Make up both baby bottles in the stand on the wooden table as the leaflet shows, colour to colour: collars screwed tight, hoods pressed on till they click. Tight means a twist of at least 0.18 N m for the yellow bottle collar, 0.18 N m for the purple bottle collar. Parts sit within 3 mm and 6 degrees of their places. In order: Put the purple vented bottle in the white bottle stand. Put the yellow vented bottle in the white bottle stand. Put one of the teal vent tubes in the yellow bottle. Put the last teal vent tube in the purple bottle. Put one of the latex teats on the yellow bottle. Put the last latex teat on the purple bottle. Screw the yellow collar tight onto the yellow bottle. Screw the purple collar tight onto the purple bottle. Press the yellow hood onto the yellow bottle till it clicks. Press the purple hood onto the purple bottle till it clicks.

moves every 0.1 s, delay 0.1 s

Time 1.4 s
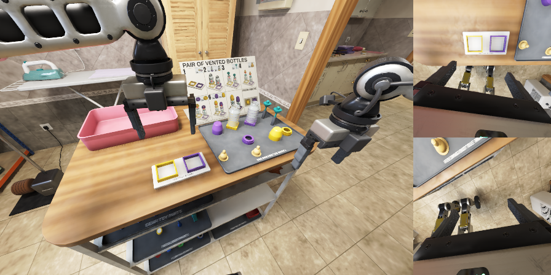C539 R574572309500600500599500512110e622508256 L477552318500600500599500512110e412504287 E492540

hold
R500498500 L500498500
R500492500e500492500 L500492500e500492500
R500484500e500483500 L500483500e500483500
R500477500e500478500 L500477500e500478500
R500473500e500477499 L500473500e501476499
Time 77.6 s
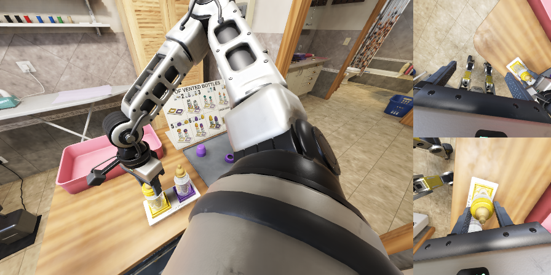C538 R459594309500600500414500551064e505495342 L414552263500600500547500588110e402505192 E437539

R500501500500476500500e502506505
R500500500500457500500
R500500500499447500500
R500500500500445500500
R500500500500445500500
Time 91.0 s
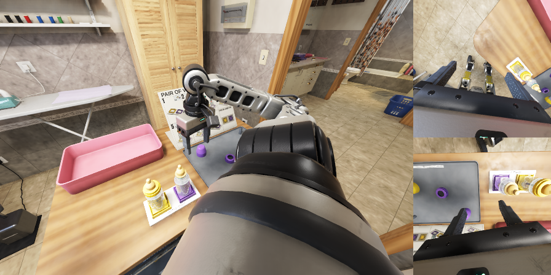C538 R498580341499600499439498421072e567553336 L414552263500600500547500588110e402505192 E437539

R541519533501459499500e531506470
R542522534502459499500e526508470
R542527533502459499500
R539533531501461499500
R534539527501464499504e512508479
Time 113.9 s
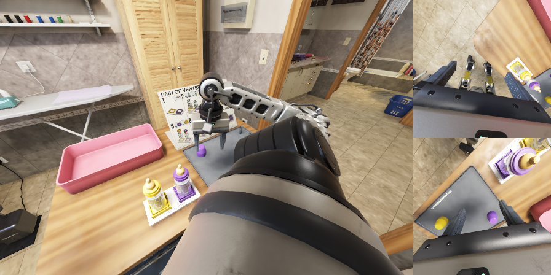C538 R508586344499600499403499475075e576555326 L414552263500600500547500588110e402505192 E437539

R542517528501456500500
R543517528501456500500
R544518529501457499500
R544518529501457499503
R545518528501459500500e509501482
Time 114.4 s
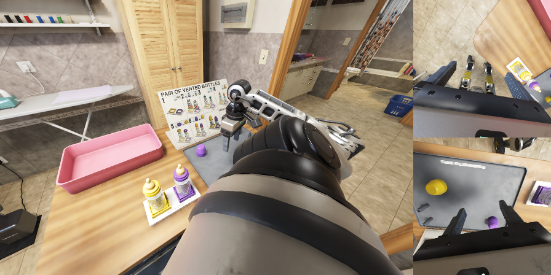C538 R531595358500600499450499413078e585558312 L414552263500600500547500588110e402505192 E437539

R545519527501461500495e505507485
R545519527501465499500e501510490
R545519527501469499500e499509494
R537517522501477500500e497508497
R526516515501485500500e497506500
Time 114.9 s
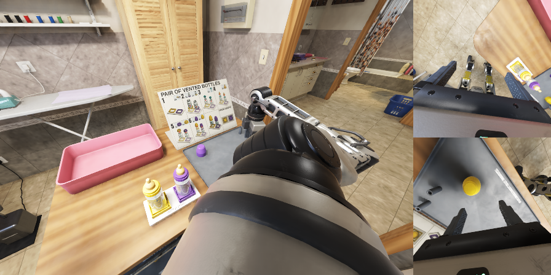C538 R555605372500600499513499401073e585562307 L414552263500600500547500588110e402505192 E437539

R514511509501492499500e499502501
R505506504e500500501
R501503501e500500500
Re499501500
hold
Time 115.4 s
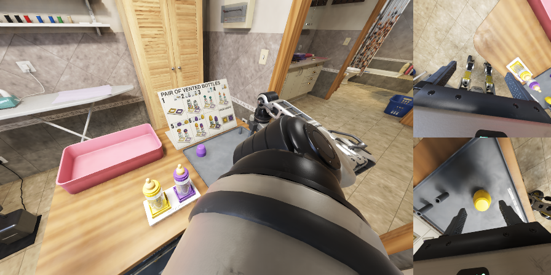C538 R560609375500600500523500403073e585563307 L414552263500600500547500588110e402505192 E437539

hold
R500508500
R501517501
R501525500
R500527499
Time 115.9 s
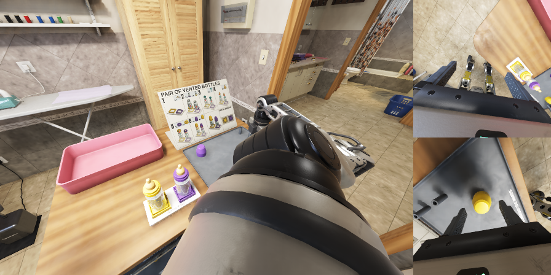C538 R561614375500600500522500403073e584564307 L414552263500600500547500588110e402505192 E437539

R500524500
R500519501
R500510500
R500503500
R500500500
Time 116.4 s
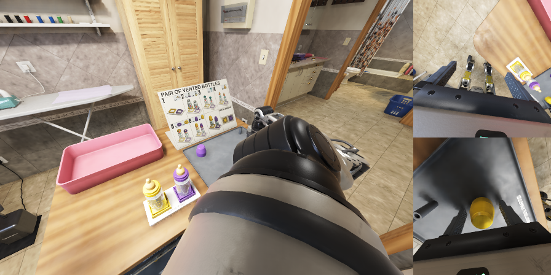C538 R560623375500600500522500403073e583566306 L414552263500600500547500588110e402505192 E437539

hold
R500500500500500500464
hold
hold
hold
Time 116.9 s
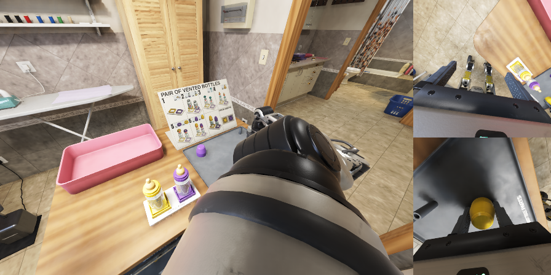C538 R560623375500600500522500403050e583566306 L414552263500600500547500588110e402505192 E437539

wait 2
R500486500500499500500
R498471499500498500500
R491459494499495500500
R483453489499491500500e504491503
R473455484500487500500
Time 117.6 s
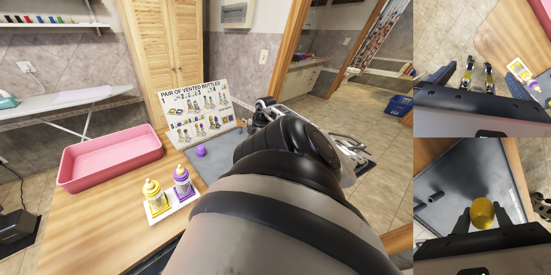C538 R557607373500600500530500405050e585562307 L414552263500600500547500588110e402505192 E437539

R465462479500485500500
R459470476499483500500
R455477474499482500500
R453482473499481500500
R452484472499480500500
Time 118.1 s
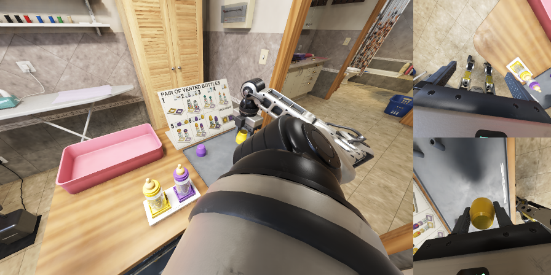C538 R535592360501600501558500418050e584559313 L414552263500600500547500588110e402504192 E437539

R452486471499479501500
R451487470499478501500
R450486470499478501500
R449485470500478501500
R450486471500478501500
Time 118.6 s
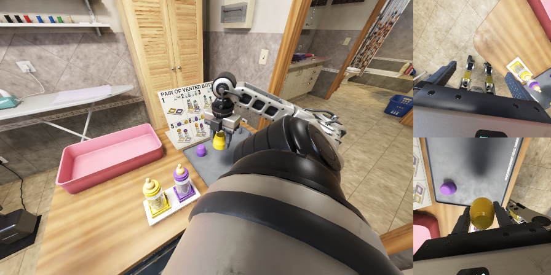C538 R509584345500600501585500447050e575552329 L414552263500600500547500588110e402504192 E437539

R452487471499478500500
R453486470499478500500
R453485468499479501500
R454485467499480501500
R455485466499481501500
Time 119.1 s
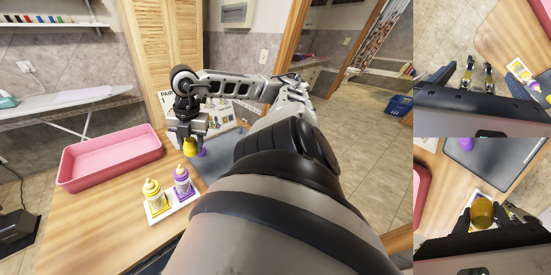C538 R486577331501600500598499480050e558535345 L414552263500600500547500588110e402504192 E437539

R455485465499482501500
R455487464499484501500
R459494464499486501500
R465504466499488501500e447466491
R477514478499491501500e464479492
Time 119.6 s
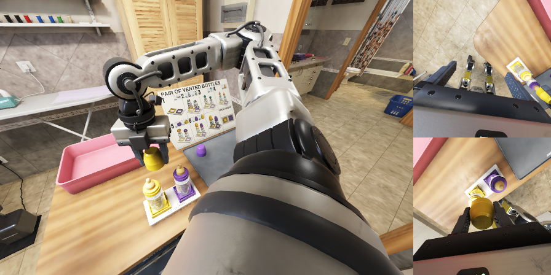C538 R462573312501600500599499513050e522506349 L414552263500600500547500588110e402505192 E437539

R489520490500495501500e479491495
R496516497500498501500e490496497
R498508499e495495497
Re499496498
hold
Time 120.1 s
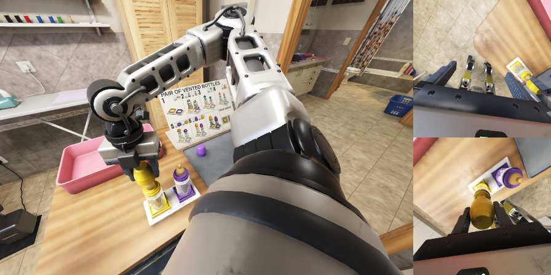C538 R459579309500600500598500517050e516502347 L414552263500600500547500588110e402505192 E437539

hold
R500512502
R500524503
R500528502e490505501
R500526502e489500498
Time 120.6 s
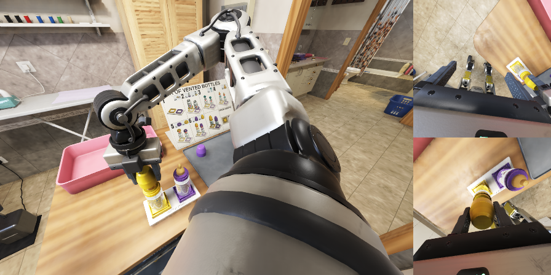C538 R459587310500600500599500517050e513504348 L414552263500600500547500588110e402505192 E437539

R500521501e490499498
R500515500
R500510501500500500500
hold
hold
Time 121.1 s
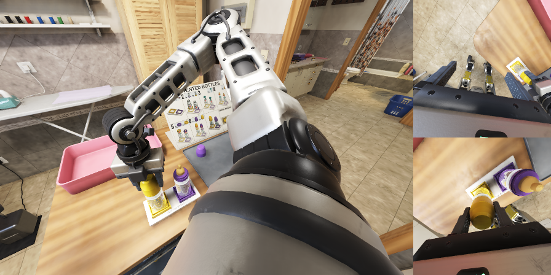C538 R459593310500600501598500517050e510504348 L414553263500600500547500588110e401505192 E437539

R500502500
R500499500
R500497500
R501495500
R501495499
hold
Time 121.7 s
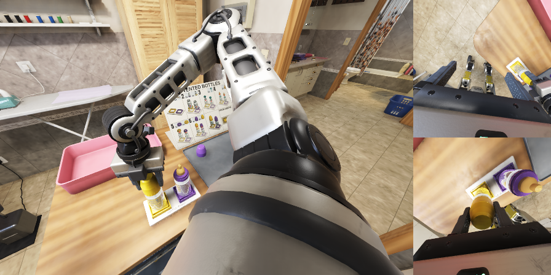C538 R459591310500600500598500518050e511503347 L414552263500600500547500588110e402505192 E437539

hold
hold
R500502500
R500505500
hold
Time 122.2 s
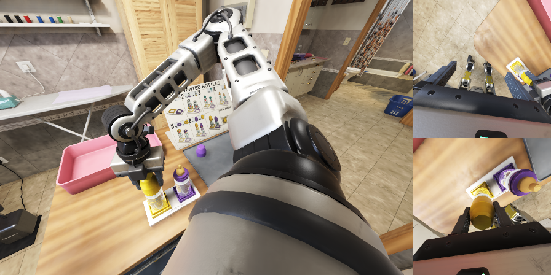C538 R459592310500600500598500518050e511504347 L414552263500600500547500588110e402505192 E437539

hold
hold
R501500500500500500522
hold
hold
hold
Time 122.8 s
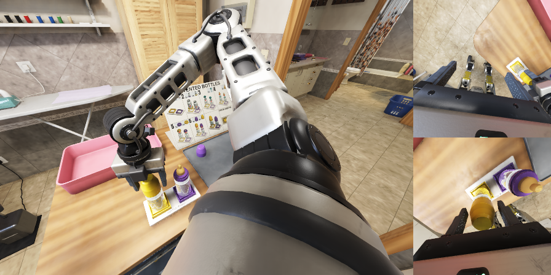C538 R459592310500600500598500518072e511504347 L414552263500600500547500588110e402505192 E437539

hold
hold
R500488500
R500474500
R500464499
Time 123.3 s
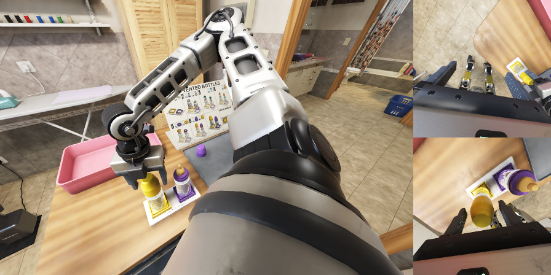C538 R459587310500600500598500518072e513502347 L414553263500600500547500588110e402505192 E437539

R501462501
R507471512e525501502
R514486526
R520502538
R523513544
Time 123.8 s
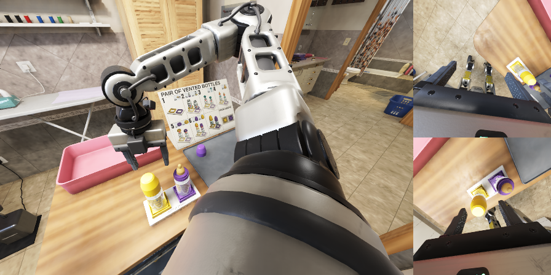C538 R465575319500600500598500518072e529504348 L414552263500600500547500588110e402505192 E437539

R524518546
R524519547
R526519548
R527519549
R526520549
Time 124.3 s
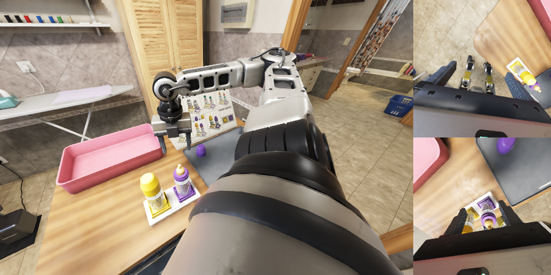C538 R478585344499600499598501518072e551527348 L414552263500600500547500588110e402505192 E437539

R525521548501500499505
R524523547e517528491
R524525546501500499496e512520492
R523529543e509512494
R520531538
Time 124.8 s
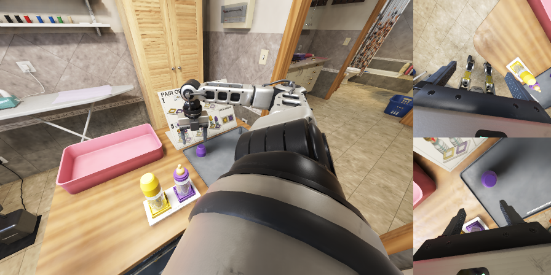C538 R491598368500600499598500518073e559541344 L414552263500600500547500588110e402505192 E437539

R514529526
R507524514
R502515506
R500507503
R500503501
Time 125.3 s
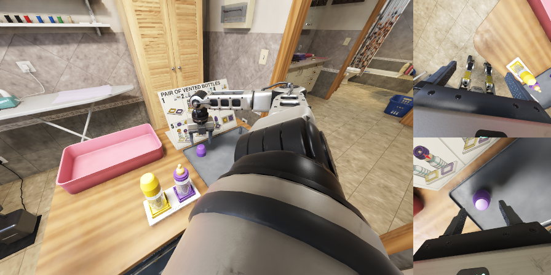C538 R496608375500600500598500518073e559541344 L414552263500600500547500588110e402505192 E437539

R500501500
hold
hold
R500508500
R499517500
R499525500
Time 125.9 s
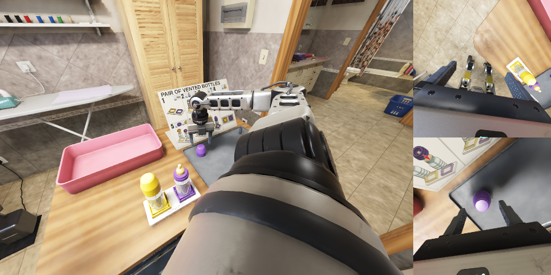C538 R495610375500600500598500518073e559540344 L414552263500600500547500588110e402505192 E437539

R499528500
R500525501
R499519500
R499510500
hold
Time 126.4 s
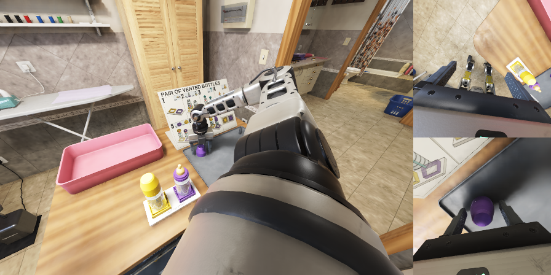C538 R495623375501600500598499518073e549529349 L414552263500600500547500588110e402505192 E437539

R500500500
hold
R500500500500500500465
hold
hold
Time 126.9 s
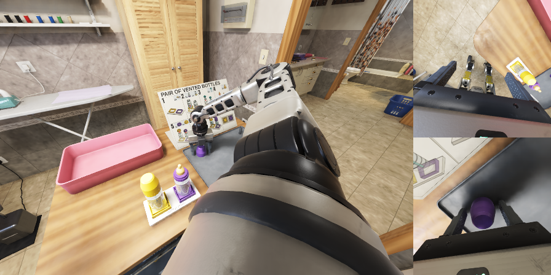C538 R495623375500600500598500518050e550529349 L414552263500600500547500588110e402505192 E437539

hold
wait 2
R500486500
R499471499e527531488
R498458494e526537486
R499451490
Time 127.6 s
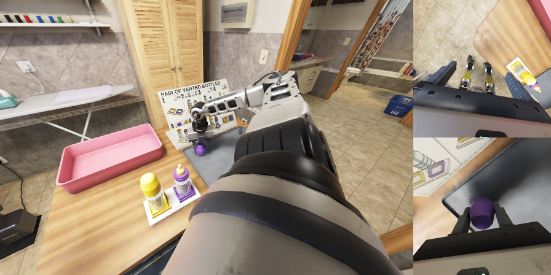C538 R495615375500600500598500518049e558540345 L414552263500600500547500588110e401505192 E437539

R498449484
R494450477
R491456467
R488462460
R487469454
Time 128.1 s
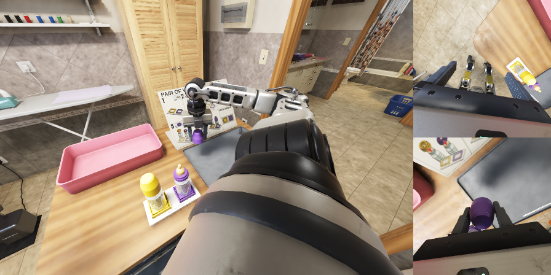C538 R491590363500600501598500518049e560544343 L414552263500600500547500588110e402505192 E437539

R487475449499500500500
R485480447
R484482447
R485483446
R487486448
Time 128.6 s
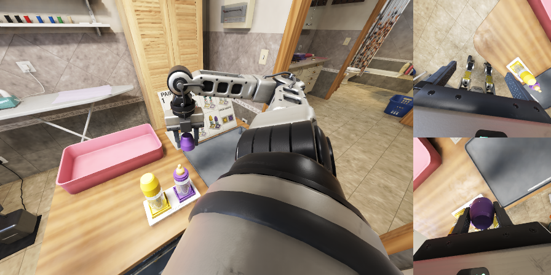C538 R483578336500600501598500518049e552528348 L414552263500600500547500588110e402505192 E437539

R491497460e478468504
R495508475e487485503
R498510488
R499505496
R500502498
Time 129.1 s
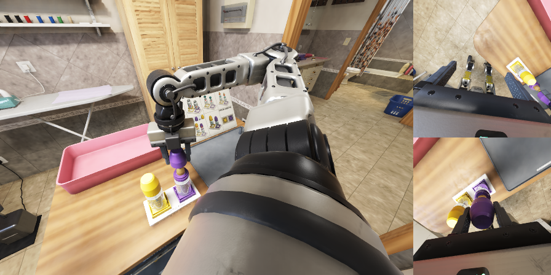C538 R479579321500600500598500518049e546519349 L414552263500600500547500588110e402505192 E437539

R500501499
hold
hold
R500512502
R500523503
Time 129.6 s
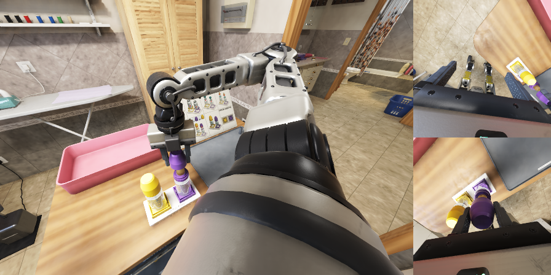C538 R479581322500600500598500518049e546519349 L414552263500600500547500588110e402505192 E437539

R501528502
R500526501
R500521500
R500515500
R500508500
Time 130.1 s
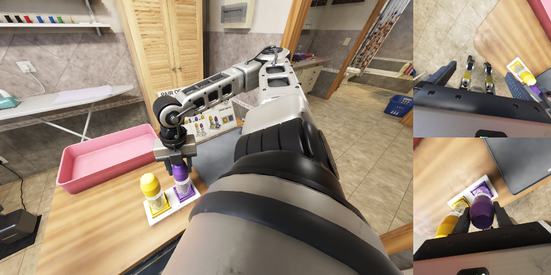C538 R480592322500600500598500518049e543520350 L414552263500600500547500588110e402505192 E437539

hold
R500506501
hold
hold
R500503501
R500500501
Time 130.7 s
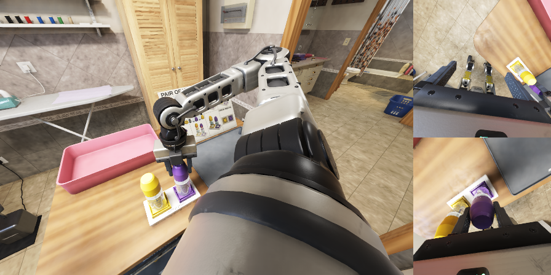C538 R479592322500600500598500518049e543520350 L414552263500600500547500588110e401505192 E437539

R500498501
R500496500
R499495500
R499497500
hold
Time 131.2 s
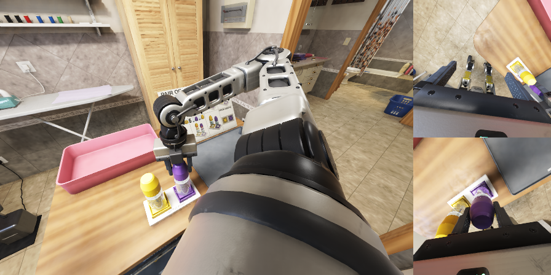C538 R480591322500600500598500518049e544520350 L414552263500600500547500588110e402505192 E437539

hold
R500503500
R500506500
R500505500
hold
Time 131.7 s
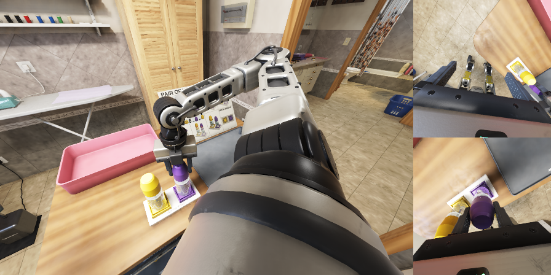C538 R480592322500600500598500518049e543520350 L414552263500600500547500588110e402505192 E437539

hold
R500502501500500500522
hold
hold
hold
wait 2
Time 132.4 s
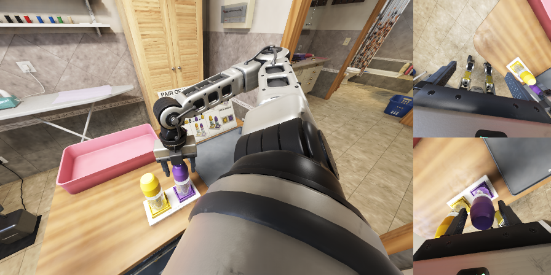C538 R480593322501600500598500518071e543520350 L414552263500600500547500588110e402505192 E437539

hold
hold
R499487500
R499473500
R500459500
R500453500
